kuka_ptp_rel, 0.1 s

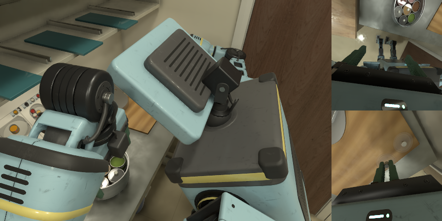R joints 126 88 -88 94 91 -97 41, 419 -581 933, 0 0 -100, -56 -83 0, 13. L joints 144 50 -53 116 -43 115 -93, 308 218 1206, 0 -21 -98, -2 -98 21, 110. Torso joints 365. Base. Camera 129 464 1582, 22 -75 -63, -95 -31 4

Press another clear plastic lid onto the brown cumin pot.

R: PTP_REL {A1 0.17, A2 -0.05, A3 0.29, A4 -0.07, A5 0.03, A6 -0.46, A7 -0.01}
R: GRIP(6.6)
